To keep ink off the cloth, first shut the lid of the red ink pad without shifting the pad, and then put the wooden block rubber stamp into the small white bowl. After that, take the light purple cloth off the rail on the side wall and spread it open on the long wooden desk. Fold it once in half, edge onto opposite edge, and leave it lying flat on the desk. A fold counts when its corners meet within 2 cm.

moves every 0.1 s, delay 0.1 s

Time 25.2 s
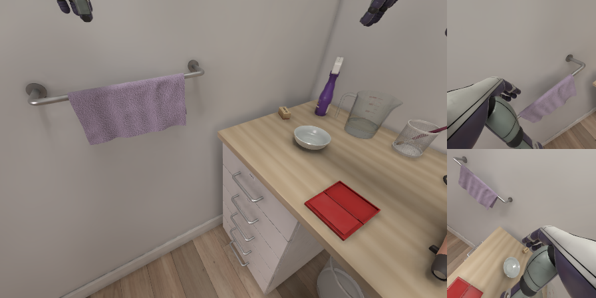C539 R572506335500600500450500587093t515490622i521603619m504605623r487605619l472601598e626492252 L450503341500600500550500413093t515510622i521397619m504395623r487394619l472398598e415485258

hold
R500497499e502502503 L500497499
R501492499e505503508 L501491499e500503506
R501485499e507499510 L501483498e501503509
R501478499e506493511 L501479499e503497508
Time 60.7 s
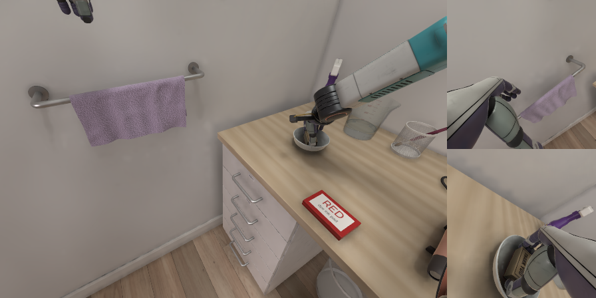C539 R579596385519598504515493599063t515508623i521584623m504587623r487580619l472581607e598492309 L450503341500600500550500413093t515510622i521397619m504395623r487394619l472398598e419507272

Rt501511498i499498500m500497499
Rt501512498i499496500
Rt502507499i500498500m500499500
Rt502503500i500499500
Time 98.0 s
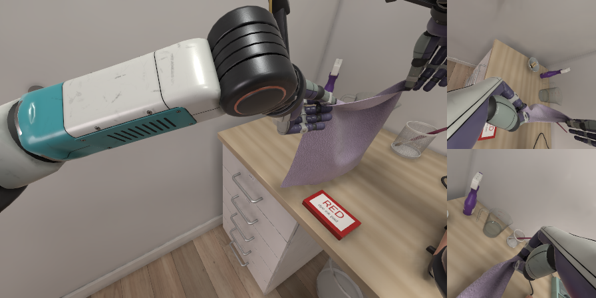C539 R603536350500600499586500551000t515542623i519553620m505549623r488548620l472550606e621486262 L548536328596516523528431433000t514458623i519447620m504450624r488452620l472450606e434533282

R491533524501505500500 L490530523491491495500e498516498
R490533524500505500500 L490531523490491495500e502531498
R490534524500504500500 L490532522490491495500e505535497
R490534524500504500500 L490531522491491495500e506533496
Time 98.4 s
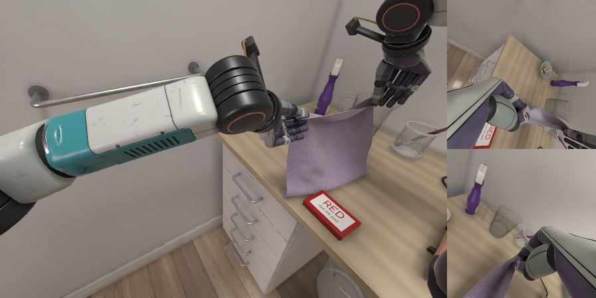C539 R599551361500600499589500545000t515542623i519553620m505549623r488548620l472550606e620491277 L543550339593513534530420448000t514458623i519447620m504450624r488452620l472450606e433539281

R491533523501504500500 L492530522491492495500e508529496
R490533524501504500500 L491530522491492495500e509526496
R490527521500503500500 L491525519493492496500e507520496
R492521515500503500500 L492519515494494497500e506515497
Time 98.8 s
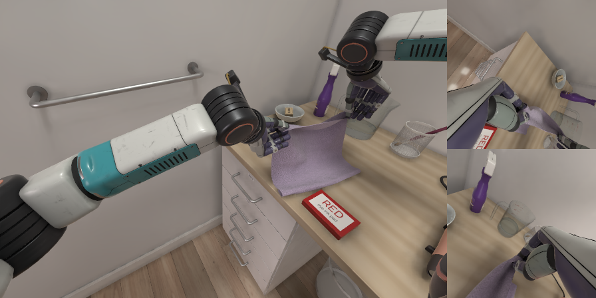C539 R595566372500600499592500539000t515542623i519553620m505549623r488548620l472550606e618505292 L539564349589512544529412464000t514458623i519447620m504450624r488452620l472450606e437553279

R494518513501503500500 L494516512495495498500
R495519513501502500500e491505514 L495517513495495498500
R495521514500502500500e483482516 L495519514494494497500
R494521515501503500500e477474519 L494520514494494497500
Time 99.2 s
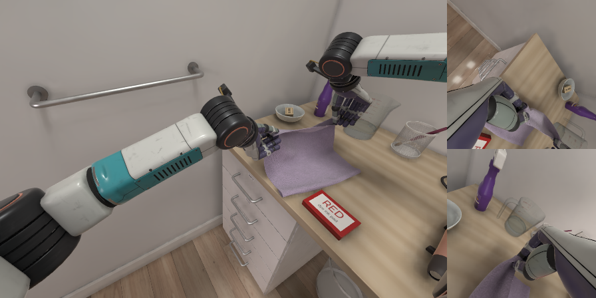C539 R592575378500600500593500536000t515542623i519553620m505549623r488548620l472550606e615514300 L536572356586512550529408474000t514458623i519447620m504450624r488452620l472450606e439558278

R493524518501503500500e474483523 L493522517494494497500
R491527522500503500500e470492527 L492525521493493496500
R490528523500503500500e467498528 L491526522493494496500e510504501
R490524522500502500500 L490521521495495497500e507495504
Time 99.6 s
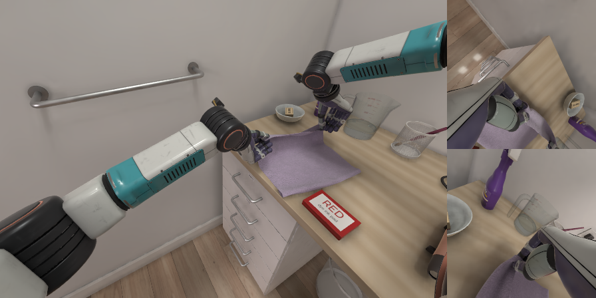C539 R589586387500600500595500531000t515542623i519553620m505549623r488548620l472550606e603506311 L533583365581513557525404486000t514458623i519447620m504450624r488452620l472450606e443562278

R492518520 L491515520497497499500e506489506
R493514519501501500500 L492513519e507488506
R492512520 L491513520499499500500e509490505
R491511521 L491511521e513495504
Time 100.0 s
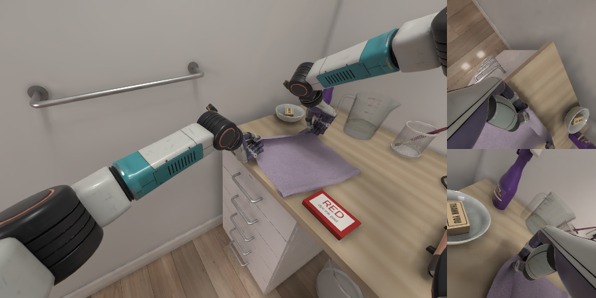C539 R585595397500600500596500529000t515542623i519553620m505549623r488548620l472550606e591507321 L529590374579514559524403491000t514458623i519447620m504450624r488452620l472450606e446559280

R492510519 L492510520e515499503
R493509517 L493509517e515498503
R495506512 L495506511e510496502
L498502505
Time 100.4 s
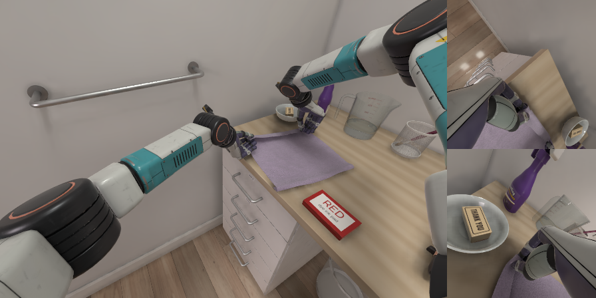C539 R581599405500600500596500529000t515542623i519553620m505549623r488548620l472550606e581512327 L526595382579514559523403492000t514458623i519447620m504450624r488452620l472450606e453557281

hold
hold
hold
R500499500
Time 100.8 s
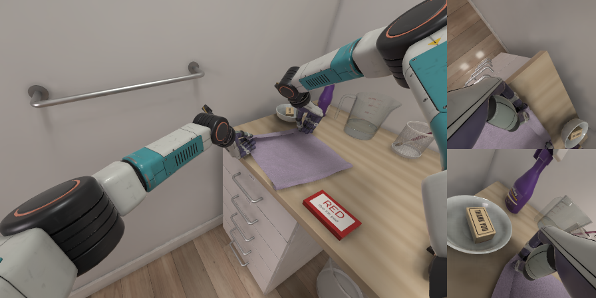C539 R581599405500600500596500529000t515542623i519553620m505549623r488548620l472550606e579513328 L526595383579514559524403492000t514458623i519447620m504450624r488452620l472450606e454556282

L500499500
hold
R501499499 L500499499
hold
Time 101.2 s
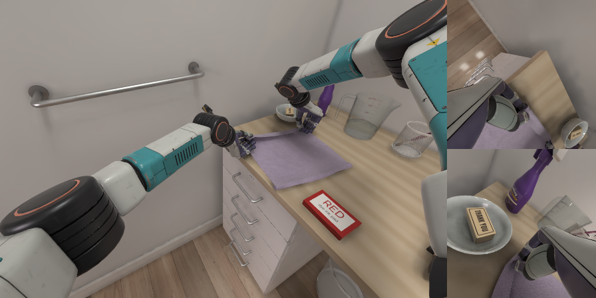C539 R581600406500600500596500529000t515542623i519553620m505549623r488548620l472550606e579513328 L526595383579514559524403492000t514458623i519447620m504450624r488452620l472450606e454556282

hold
hold
R501495494 L501495494501501500500
R505490487 L504490487503502501500
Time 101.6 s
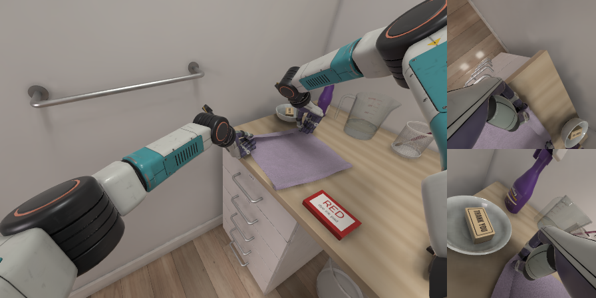C539 R581599405500600500596500529000t515542623i519553620m505549623r488548620l472550606e579513328 L526595383579514559524403491000t514458623i519447620m504450624r488452620l472450606e454556282

R509483477 L508484478505504502500
R513478470 L512479471506506503500
R513474468 L513475469506507503500e476491497
R514471468499499500500 L513472469507508503500e479488498
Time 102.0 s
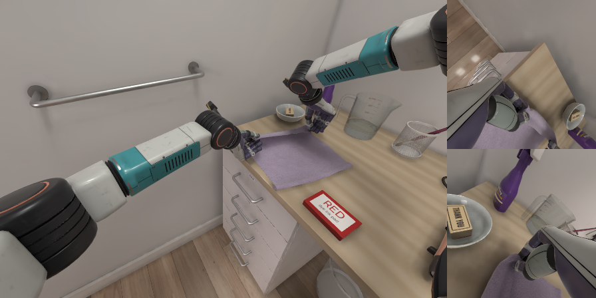C539 R586591395500600501596500529000t515542623i519553620m505549623r488548620l472550606e590507321 L530587372583513554526405482000t514458623i519447620m504450624r488452620l472450606e445556280

R513468470499497500500 L512470471508509504500e483488499
R511467474499496500500 L510470475507508504500e487488500
R509470478499496500500 L509472479506507503500e489488500
R508473481500497500500e526518477 L508475482506506502500e492488500
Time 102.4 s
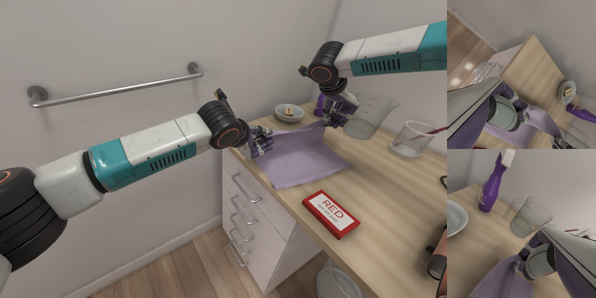C539 R591577382500600500594500534000t515542623i519553620m505549623r488548620l472550606e607506307 L535574360588512546528409468000t514458623i519447620m504450624r488452620l472450606e437550280

R508474483500497500500e519509480 L507477484506506502500
R508472482499496499500e510484480 L508475483506506503500
R509470480499497499500e506470477 L509474481506507503500
R511467478500497500500e506469473 L510471479506507503500
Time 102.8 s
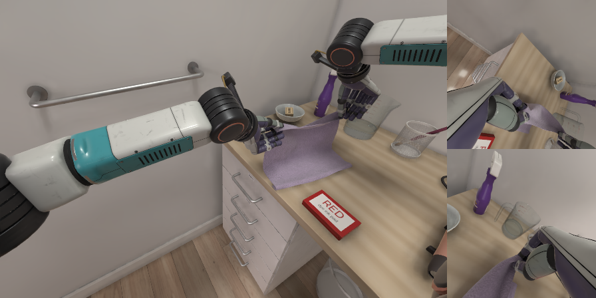C539 R594565374500600500592500539000t515542623i519553620m505549623r488548620l472550606e616507297 L539563352592512538529414458000t514458623i519447620m504450624r488452620l472450606e434545280

R513465476500496500500 L511469478507508503500
R513462474500496500500 L512467476508509504500
R512463475499496500500e507482467 L511467476508508504500e498478501
R512465477499496500500 L511468478507508503500e498470501
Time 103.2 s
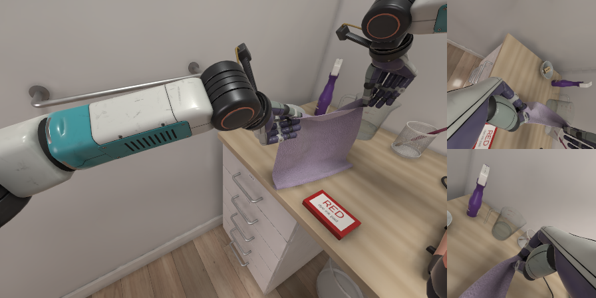C539 R599550364500600501590500544000t515542623i519553620m505549623r488548620l472550606e619494283 L544550342595513528527421445000t514458623i519447620m504450624r488452620l472450606e433537281

R512467478500496500500 L511470479507508503500e498464500
R509472479500496500500 L509474480507507503500e499470499
R507478481499497500500 L507480482506507503500e499476498
R508484482499497500500 L507484483506506503500e499475497
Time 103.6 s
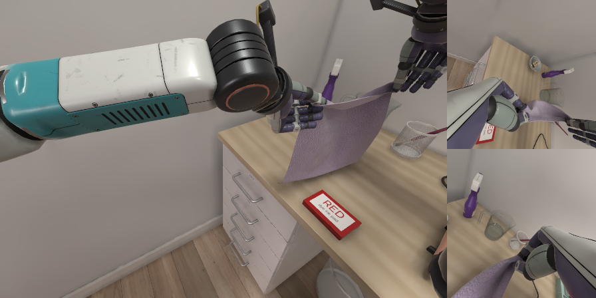C539 R604537354500600500587500550000t515542623i519553620m505549623r488548620l472550606e621488269 L548537332597515519524429434000t514459623i519447620m504450624r488452620l472450606e432523281

R508487480 L508487481505505502500e500478497
R508490479500499500500 L508490480503503501500e501485498
R508494480 L508494479502502501500
R507496483 L508496482
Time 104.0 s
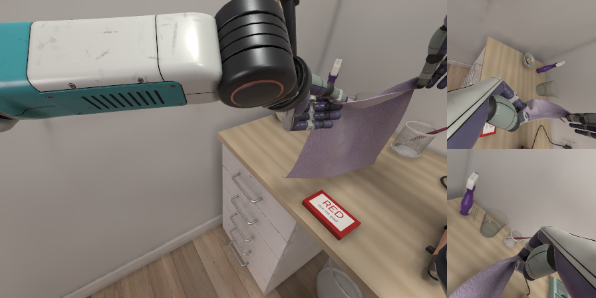C539 R607532346500600500585500552000t515542623i519553620m505549623r488548620l472550606e622486258 L551533325598517514522434429000t514458623i519447620m504450624r488452620l472450606e432515280

R505497485 L506497485e505507503
R504498487 L504498487e505514504
R504498489 L504498488e503513503
R504498491e502503491 L504498491e504511503
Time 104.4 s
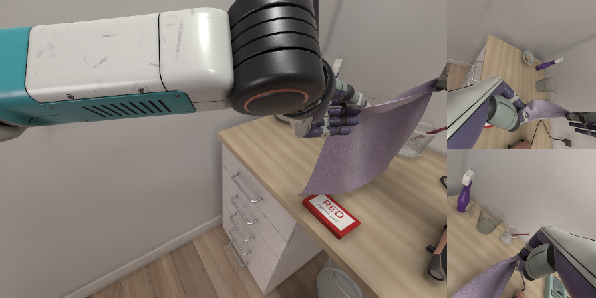C539 R609531340500600500585500553000t515542623i519553620m505549623r488548620l472550606e622486250 L554531318597518514522434428000t514458623i519447620m504450624r488452620l472450606e434517281

R503498493e504507494 L503498492e504510502
R502500495e503507497 L502500495e502507502
hold
hold
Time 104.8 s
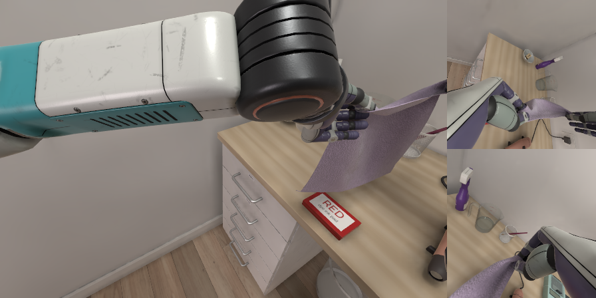C539 R611530336499600500585501552000t515542623i519553620m505549623r488548620l472550606e623488247 L555531314598518514522434428000t514458623i519447620m504450624r488452620l472450606e435521282

hold
hold
hold
hold
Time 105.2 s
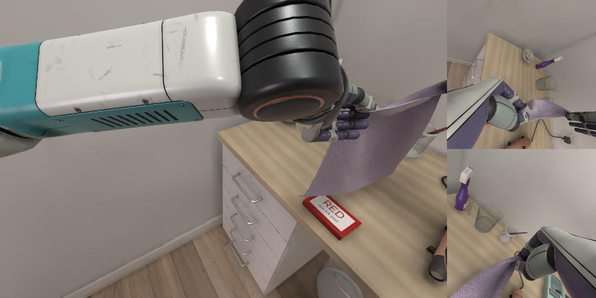C539 R611530336500600500585501552000t515542623i519553620m505549623r488548620l472550606e623488247 L555531314598517514522434428000t514458623i519447620m504450624r488452620l472450606e435521282

hold
hold
hold
hold
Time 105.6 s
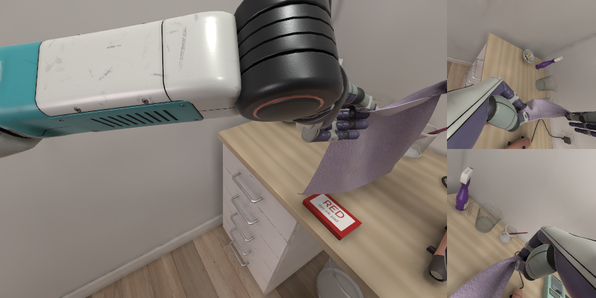C539 R611530336500600500585501552000t515542623i519553620m505549623r488548620l472550606e623488247 L555531314598517514522434428000t514458623i519447620m504450624r488452620l472450606e435521282

hold
hold
hold
hold
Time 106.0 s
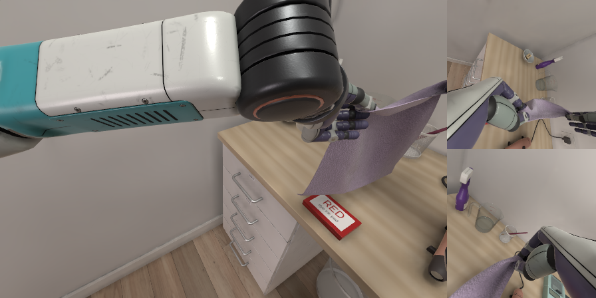C539 R611530336500600500585501552000t515542623i519553620m505549623r488548620l472550606e623488247 L555531314598517514522434428000t514458623i519447620m504450624r488452620l472450606e435521282

hold
hold
hold
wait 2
R502500496 L501500496500501500500
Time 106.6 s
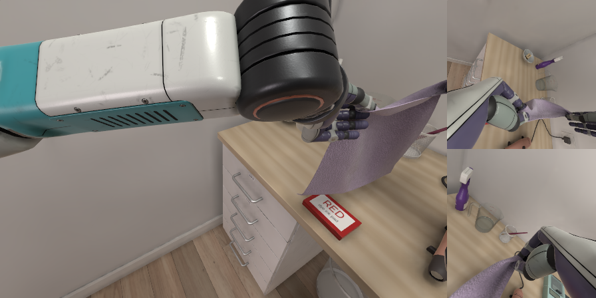C539 R611530336500600500585501552000t515542623i519553620m505549623r488548620l472550606e623488247 L555531314598517514522434428000t514458623i519447620m504450624r488452620l472450606e435521282

R503500493 L503501493501503500500
R504501489e505510490 L505501489502504500500e499496499
R506502485e508517489 L506502486503505500500e499493499
R507503483e505513483 L507503484504507500500e499493499
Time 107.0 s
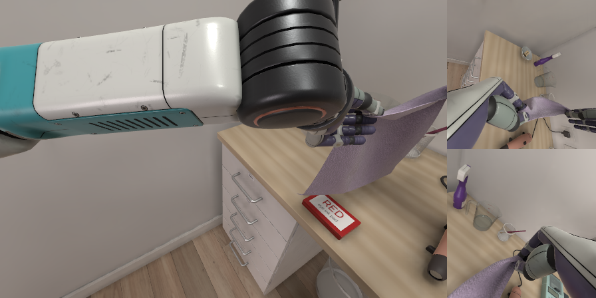C539 R612531333500600500585500552000t515542623i519553620m505549623r488548620l472550606e624490244 L557532311598517509518436425000t514458623i519447620m504450624r488452620l472450606e435520282

R506503483e498501478 L506503484504507500500e499496499
R506502483e496497479 L505502484504506500500
R506501485 L505502486503506501500
R505501489 L505502489502505501500
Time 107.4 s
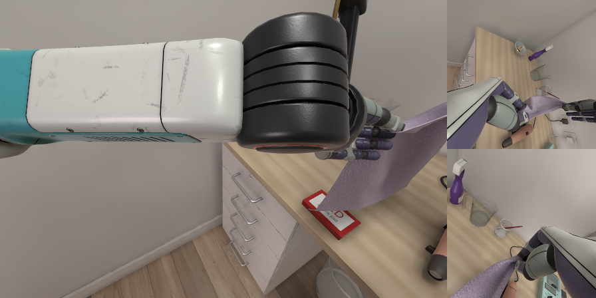C539 R615533325500600500585500552000t515542623i519553620m505549623r488548620l472550606e625493236 L560533304599517501511440420000t514458623i519447620m504450624r488452620l472450606e435519282

R503501493 L503501492502503500500
R501502498 L500501498501502500500
R499502504 L498502504
R497503509 L496503510
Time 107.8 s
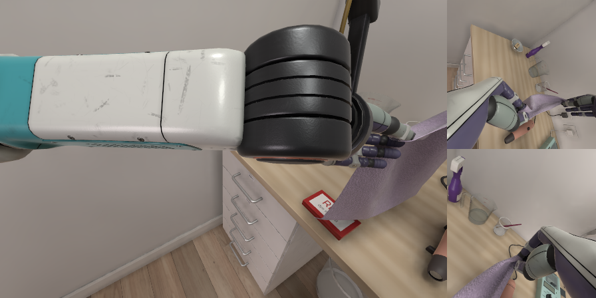C539 R616534323499600500585501552000t515542623i519553620m505549623r488548620l472550606e624494232 L560534301598518496507442419000t514458623i519447620m504450624r488452620l472450606e435519282

R495503512 L495504513
R493505515 L494505514
R493506517 L493507517e493503498
R493506518 L492507518e494503498
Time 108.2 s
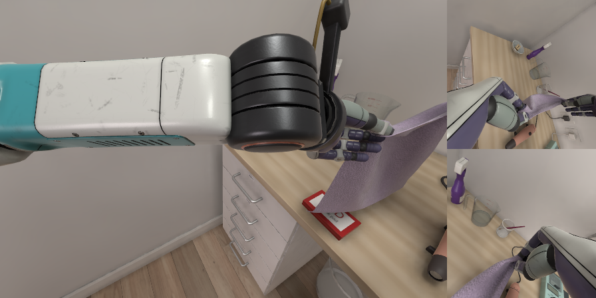C539 R614536329499600500585501552000t515542623i519553620m505549623r488548620l472550606e625493238 L558536307598518496507442419000t514458623i519447620m504450624r488452620l472450606e433521281

R492506518 L491506518e494503498
R492506518 L492506518e495501498
R493506518 L493506518e495501498
R493506519 L492507519e495502498
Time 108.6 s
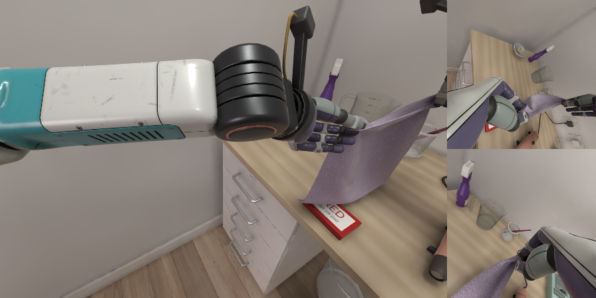C539 R610538338499600500585501552000t515542623i519553620m505549623r488548620l472550606e626493248 L555539316598518496507442419000t514458623i519447620m504450624r488452620l472450606e431522281

R492506519 L491508519e496509499
R493505518 L492506519
R493505518501499499500 L493506518
R492505518 L492507518
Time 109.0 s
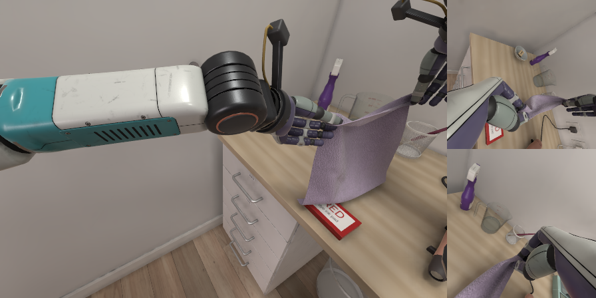C539 R607541346500600500585500552000t515542623i519553620m505549623r488548620l472550606e626494259 L551542324598517496507442419000t514458623i519447620m504450624r488452620l472450606e429525280

R492505518 L491507518
R492505518 L492506518e498499499
R493505518 L493506517e500498500
R494505516 L494505515
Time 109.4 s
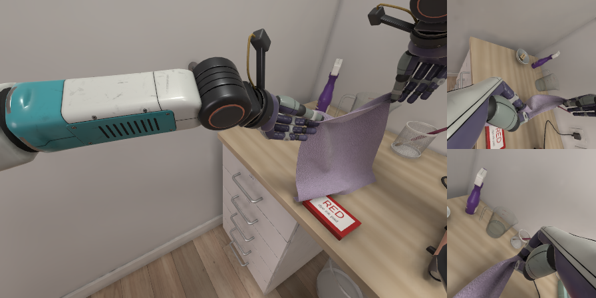C539 R604544354500600500585500553000t515542623i519553620m505549623r488548620l472550606e625496268 L548546333598518496507442419000t514458623i519447620m504450624r488452620l472450606e429525280

R494504513 L494504513
R496502509 L495503509
R497501506 L497502506
R499501503 L498501504
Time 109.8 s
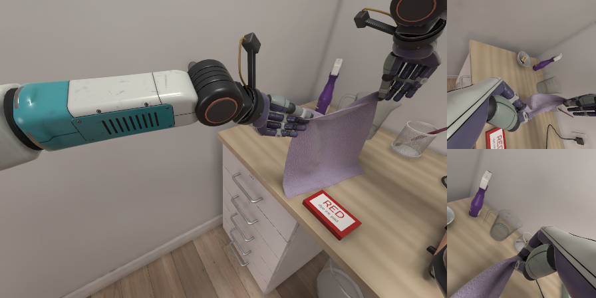C539 R602545360500600500585500553000t515542623i519553620m505549623r488548620l472550606e624499275 L546547337598518496507442419000t514458623i519447620m504450624r488452620l472450606e429526280

R500500501
hold
hold
hold
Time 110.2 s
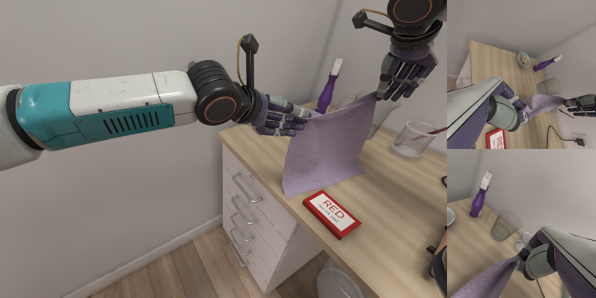C539 R601545361500600500585500553000t515542623i519553620m505549623r488548620l472550606e624500276 L545548339598518496507442419000t514458623i519447620m504450624r488452620l472450606e429526280

hold
R499503502500501500500 L499503501498498499500
R498508505500502500500 L498507504496495498500
R495516511500503500500 L495513509493492497500
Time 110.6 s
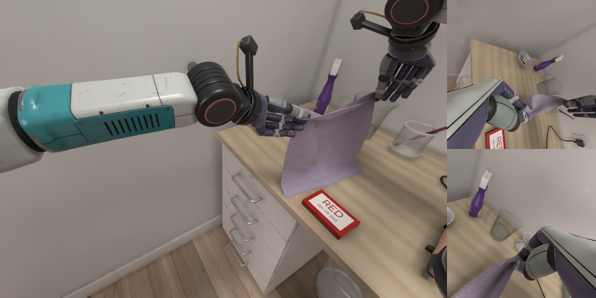C539 R601546361500600500585500552000t515542623i519553620m505549623r488548620l472550606e624500278 L545549339599517498509440420000t514458623i519447620m504450624r488452620l472450606e429527280

R493520514500503500500 L493517512491490497500e501510500
R492522515500503500500 L492519514490489496500e503512501
R493523516500504500500 L493520515489488496500e504517501
R493525516500504500500 L493521514489487496500e505526500
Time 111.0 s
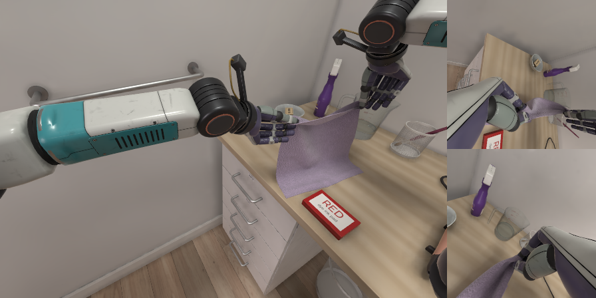C539 R598556368500600500588500548000t515542623i519553620m505549623r488548620l472550606e623506286 L542557346599512512517429432000t514458623i519447620m504450624r488452620l472450606e430532280

R494525516500504500500 L493520514489487496500e506528499
R494524515501505500500 L495520513489488496500e508523500
R493524515501505500500 L495521514489488496500
R493524516500504500500 L494521515489487496500
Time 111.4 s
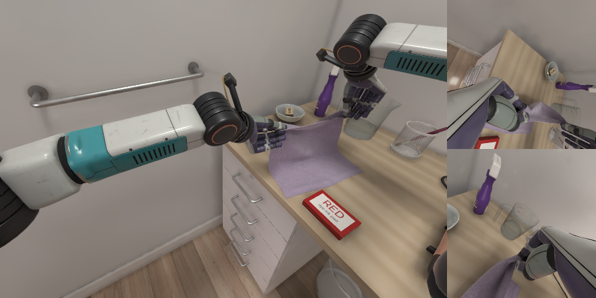C539 R595567375500600500591500541000t515542623i519553620m505549623r488548620l472550606e620520295 L540566353595509529523417449000t514458623i519447620m504450624r488452620l472450606e433543280

R493524516500504500500 L493520515489487496500
R493524516500504500500 L494520514488488496500
R493524517500504500500 L494520514488488496500
R492525517501504499500 L493519516489488496500e514515499
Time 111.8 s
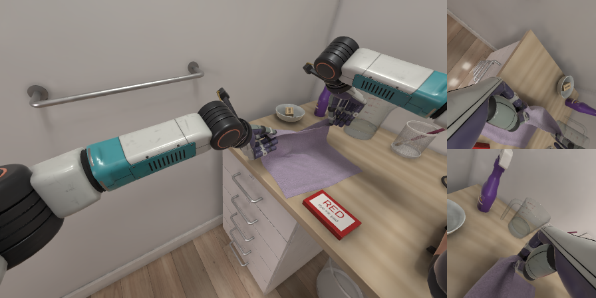C539 R592578382499600499594501535000t515542623i519553620m505549623r488548620l472550606e614538303 L536575360589510545526408470000t514458623i519447620m504450624r488452620l472450606e437549280

R491525518501504499500 L493520517490488496500e516521498
R492521518501503500500 L493519516492490497500e515516499
R492518517500502500500 L493517516494493498500e512505501
R493514517 L493513516496495499500e510499502
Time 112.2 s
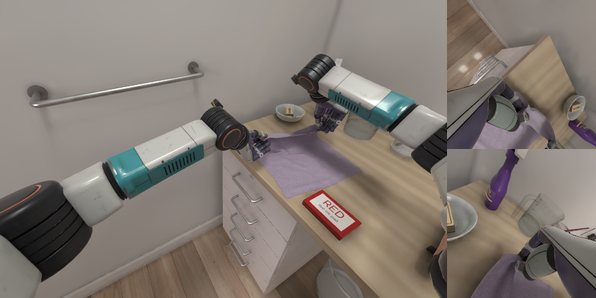C539 R589588389500600500595500531000t515542623i519553620m505549623r488548620l472550606e605550310 L533584367582513556524404486000t514458623i519447620m504450624r488452620l472450606e443556280

R493513517501501500500 L493512516498497499500
R493512517 L493511517499498499500
R493511517 L493510517
R493510517 L493510517
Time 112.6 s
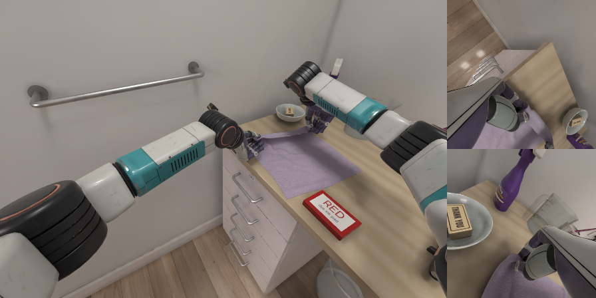C539 R585595398500600500596500529000t515542623i519553620m505549623r488548620l472550606e596556315 L530590376579514560523403492000t514458623i519447620m504450624r488452620l472450606e448557281

R493510517 L493510517
R495509514 L494509514e513496504
R497505509 L497505510e511494503
R498502504 L498502505e506497502
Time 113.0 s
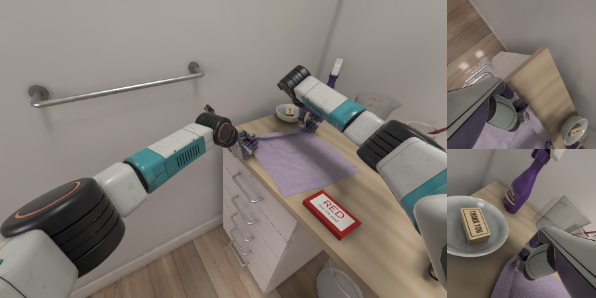C539 R583599405500600500596500529000t515542623i519553620m505549623r488548620l472550606e588558320 L527595383579514560523403491000t514458623i519447620m504450624r488452620l472450606e454557282

hold
L499499500
R499499500 L499499500
hold
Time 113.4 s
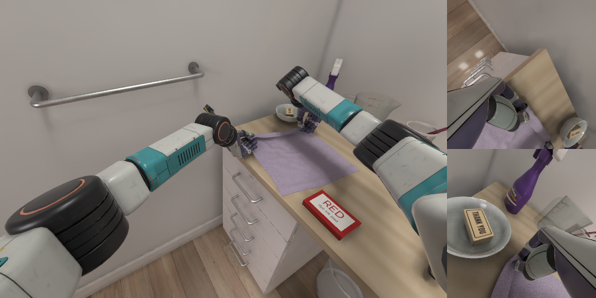C539 R582599406500600500596500529000t515542623i519553620m505549623r488548620l472550606e586558321 L527595384579514560523403491000t514458623i519447620m504450624r488452620l472450606e456556282

hold
L500499499
R500498499 L500498499
R501493498 L500495498499501501500
R502486496 L501490496
